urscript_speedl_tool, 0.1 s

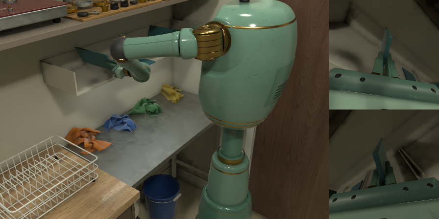R 38 561 1935, -80 0 61, 55 43 72, 8. L -274 561 1512, -79 0 61, 55 -43 72, 7. Base. Camera 1919, 0 48 88, 100 1 0

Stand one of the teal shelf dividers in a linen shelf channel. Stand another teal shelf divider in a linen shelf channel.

speedl(in_tool([0.034, 0.054, 0.033, -0.01, -0.02, -0.52]), a=5) # right
rq_move(255) # right
speedl(in_tool([-0.029, 0.105, 0.021, 0.00, 0.02, 0.63]), a=5) # left
rq_move(255) # left
set_base([0.000, 0.000, 0.00])
